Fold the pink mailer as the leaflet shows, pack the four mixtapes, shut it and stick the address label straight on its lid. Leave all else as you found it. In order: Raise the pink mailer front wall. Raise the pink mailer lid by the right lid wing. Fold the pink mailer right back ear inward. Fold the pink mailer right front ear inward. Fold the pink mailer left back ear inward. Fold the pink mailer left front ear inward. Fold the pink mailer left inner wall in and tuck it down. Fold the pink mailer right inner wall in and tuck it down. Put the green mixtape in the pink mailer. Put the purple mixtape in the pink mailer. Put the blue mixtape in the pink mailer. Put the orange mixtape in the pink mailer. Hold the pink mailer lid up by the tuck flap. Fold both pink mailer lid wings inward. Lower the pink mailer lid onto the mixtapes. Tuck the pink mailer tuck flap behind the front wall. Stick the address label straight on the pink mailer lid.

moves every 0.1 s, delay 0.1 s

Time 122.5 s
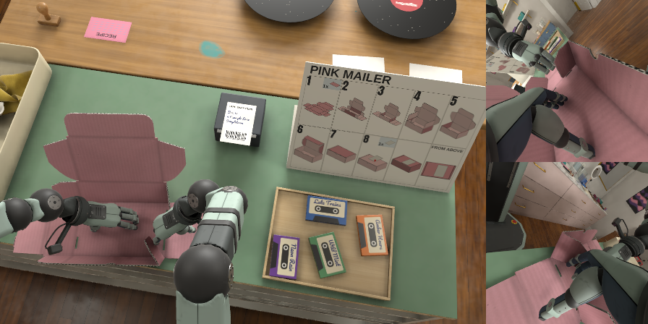C567 R465764314500600500405500470057t513490603i513582606m505537562r492534555e491674275 L426768319501600501400501491081t512511603i518412605m503412606r489410603e360680276

R522476510500509500500i499506499 L483472498500498499500m500499499
R514471505501511500500i499506499 L468470500500496497500
R507470502501511500500i499504499 L456473502500494496500m500499500
R501476501500509500500 L454479504500493496500
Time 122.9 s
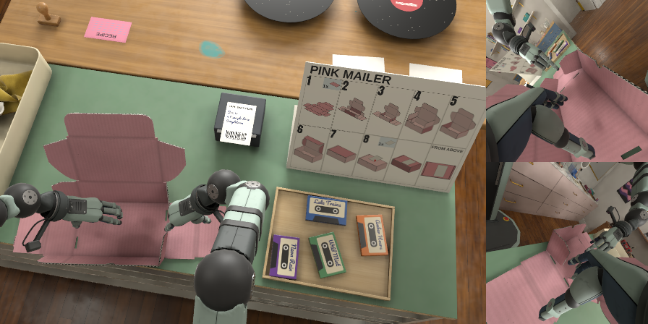C567 R472753317500600500401500485060t513490603i512588604m505537562r492534555e497668270 L414756319505600501401505486081t512510603i518412605m503411605r489410603e350675268

R498485501500507500500i500501500 L456484505501493497500
R495491501500506500500 L455489507501493498500e474504482
R491493501500506500500 L452491507500493499500e475506483
R486493501500506500500 L449493508500493498500
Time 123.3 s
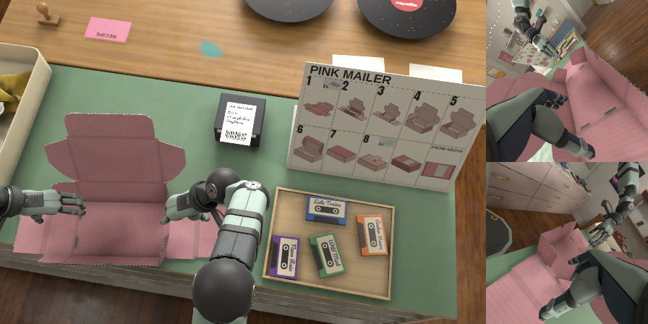C567 R470748318500600500400500495060t512490603i512588604m505537562r492534555e496664267 L394751323508600502403508475081t512510603i518412605m503410605r489410603e338676259

R482495500500505500500 L450495508501493498500
R482497500500504500500 L458498506500495499500
R485498500500503500500 L469499505500496500500
R492499500 L484500502
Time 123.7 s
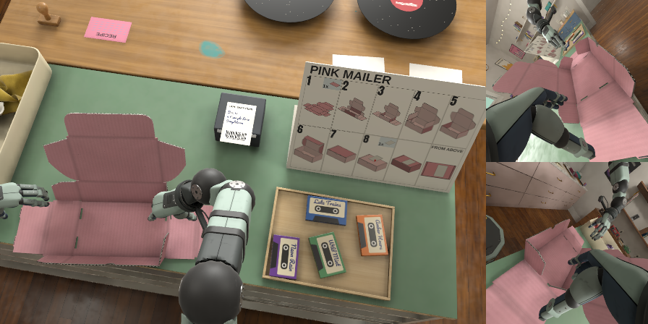C567 R462747319501600500400501501060t512490603i512588604m505537562r492534555e492662266 L375750326510599504406511467081t512510603i518412605m503410605r489410603e331678254

R498500499500501501500 L496500500500499500500
L501499499
hold
hold
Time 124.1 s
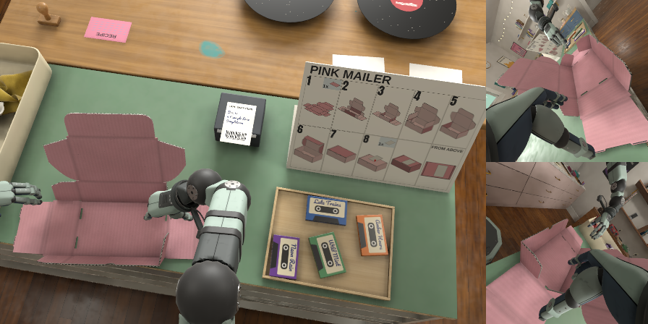C567 R462747319500600500400500502060t512490603i512588604m505537562r492534555e492662266 L375750326511599504406511467081t512510603i518412605m503410605r489410603e331678254

hold
L502499499
L503499498
hold
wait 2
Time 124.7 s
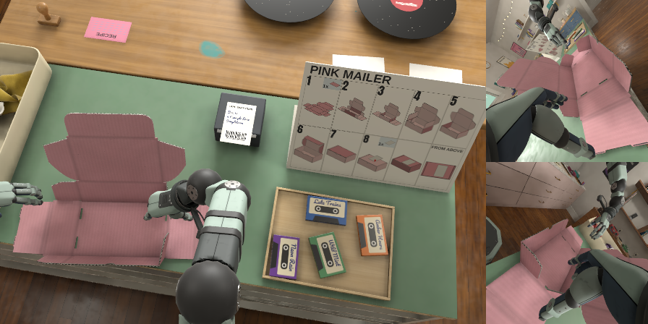C567 R462747319500600500400500502060t512490603i512588604m505537562r492534555e492662266 L375750326511599504406511467081t512510603i518412605m503410605r489410603e331678254

Lm500501500
Li499499499m500513500r500507501
Li497499499m500540488r500531497
Li496498499m501546471r501553476
Lm502536460r502545458
Li498497499m502516469r501524458
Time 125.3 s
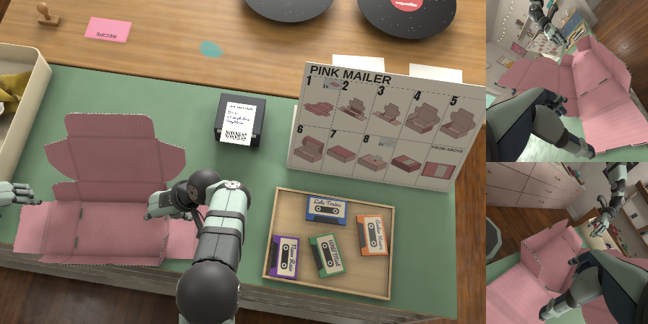C567 R462747319500600500400500502060t512490603i512588604m505537562r492534555e492662266 L375750326511599504406511467064t512510603i514413605m504454586r491454591e331678254

hold
hold
Lr501500497
hold
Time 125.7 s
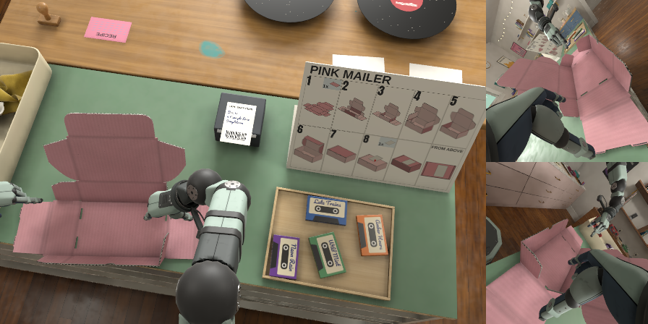C567 R462747319500600500400500502060t512490603i512588604m505537562r492534555e492662266 L375750326511599504406511467060t512510603i513411604m505464563r492466556e331678254

Lr500500499
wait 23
R486502500500501500500 L497500506
R470505500500502500500 L493500514501499500500
R457510501500503500500 L489502520501498499500
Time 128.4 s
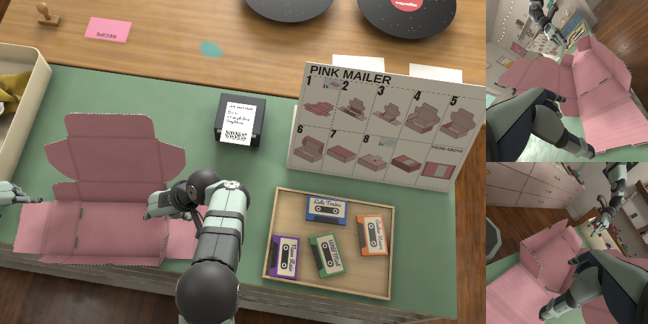C567 R458748319500600499400500503060t512490603i512588604m505537562r492534555e489663267 L374750328510599504406511467060t512510603i513411604m505464563r491466556e332679255

R452513501501504500500 L489503523500497499500
R456516500501504500500 L493505522500497499500
R467517499500504500500 L498506518501497499500
R481519499 L502507516
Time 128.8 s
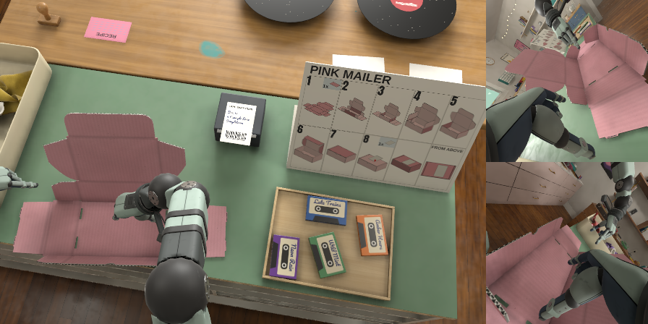C567 R439754320500600500400500508060t512490603i512588604m505537562r492534555e478666269 L370753337512599504408513463060t512510603i513411604m505464563r491466556e335684262

R492519499 L504507514
R497519499501501500500 L506509513500501500500
R498519499 L507510511
R499521499500501500500 L509512508501501499500
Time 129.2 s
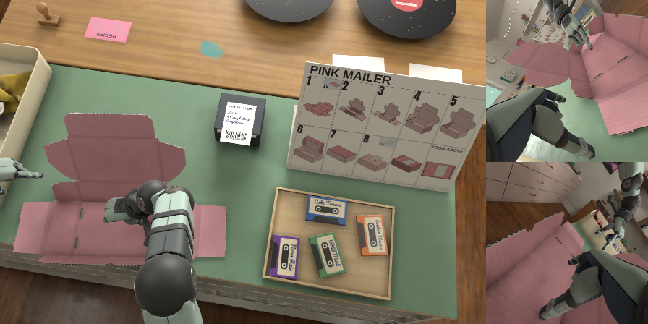C567 R435762320500600500401500511060t512490603i512588604m505537562r492534555e475671271 L372756344512599504408513463060t512510603i513411604m505464563r491466556e339689267

R499522499 L511513505501501499500
R500520499e504514509 L512512503
R501516499e506512508 L511508501501501500500
R502508499 L507504499
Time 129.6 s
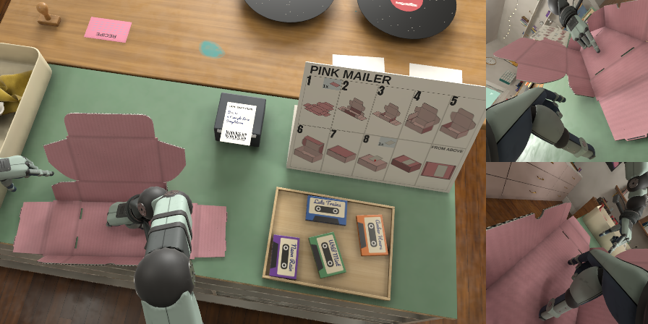C567 R434771320500600500401500511060t512489603i512588604m505537562r492534555e476676274 L376762347513599505408514464060t512510603i513411604m505464563r491466556e341692270

hold
R502506499
Ri501501500
hold
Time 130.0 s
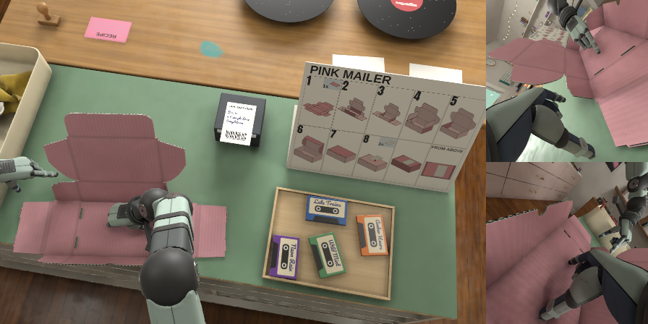C567 R434771320500600500401500511061t513489603i513589604m505537562r492534555e476676274 L377762346514599506408515465060t512510603i513411604m505464563r491466556e341693271

hold
L502504494500501500500
Rt500501500 L504510489
L504512484500502500500
L503511482500502499500
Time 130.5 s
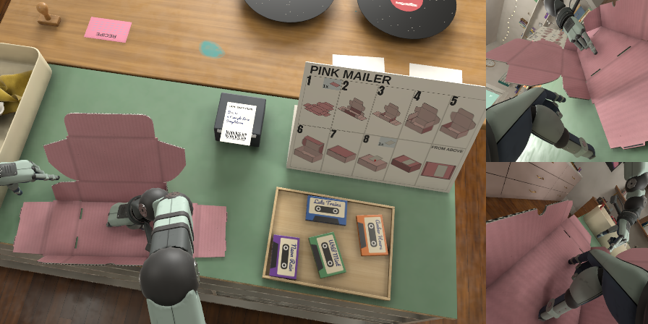C567 R434771320500600500401500511061t513489603i513589604m505537562r492534555e476676274 L378765343514599505407515466060t512510603i513411604m505464563r491466556e339692269

L502506483500502500500
L501502484499502502500
L502499483499501503500
L503498482499499504500
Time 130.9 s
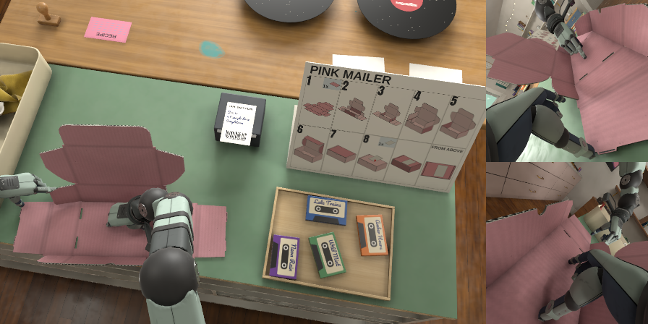C567 R434771320500600500401500511061t513489603i513589604m505537562r492534555e476676275 L378768336513599504406514469061t512510603i512411604m505464563r491466556e337690266

L504499480499497504500
Rt500502500 L506500480498497503500e493492489
L509500480498496503500
L512498481499494503500
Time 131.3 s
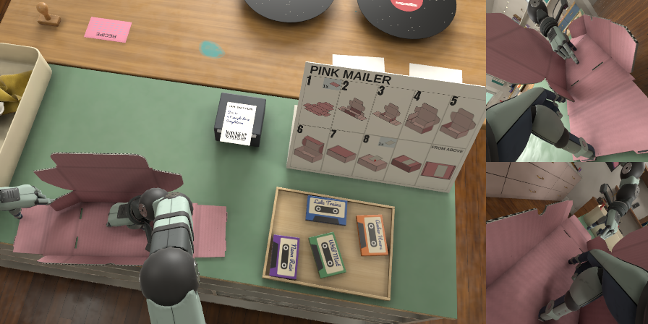C567 R434771320500600500401500511061t513489603i513590604m505537562r492534555e476676274 L380767328508600503407509465061t512510603i512411604m505464563r491466556e334685261

Rt501503500i500499500 L515497484499494503500
Rt501505501 L518497486499494503500i501500500
L521497489499494502500
L521497492499494502500
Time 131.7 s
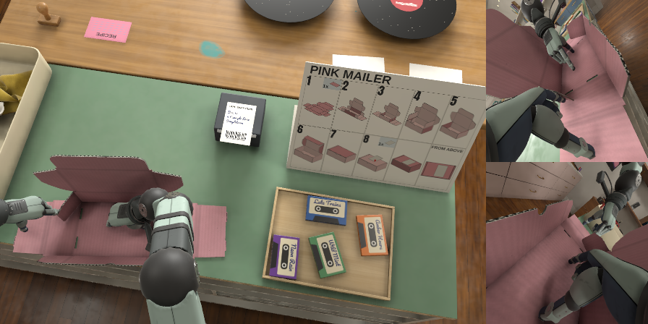C567 R434771320500600500401500511062t513489602i513590603m505537562r492534555e476676274 L386767322504600502410505456060t512510603i512412604m505464563r491466556e334681259

Rt500505502 L521497496499494502500
Ri499498501 L522497499499494502500
Ri499497501 L521499502499493502500
Rt500505501 L519500504499493501500i501498499
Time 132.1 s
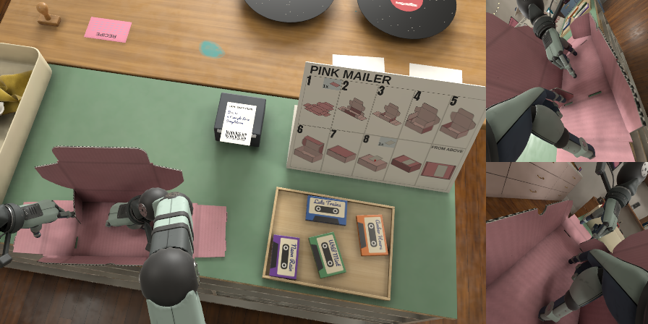C567 R434771320500600500401500511061t513489603i513590603m505537562r492534555e476676274 L394766320501600501415501447060t512510603i513412604m505464563r491466556e339678262

L515501503499494501500
Ri500497501 L510501502500496500500
L505501501500498500500
Li500498499
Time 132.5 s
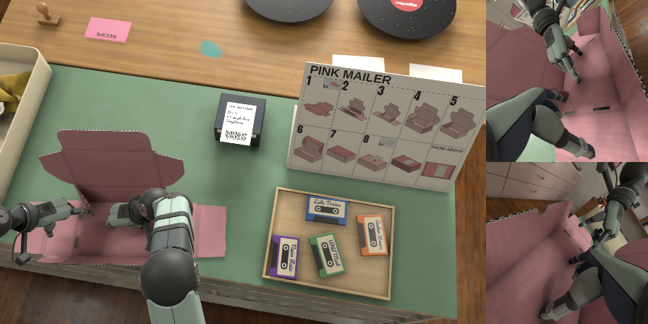C567 R434771320501600500401501511061t513490603i512590603m505537562r492534555e476676274 L400766321500600500419500441060t512510603i513412604m505464563r491466556e342678264

Ri500496501
hold
Ri500495501 Li499501500
Ri500493502 Li499503501
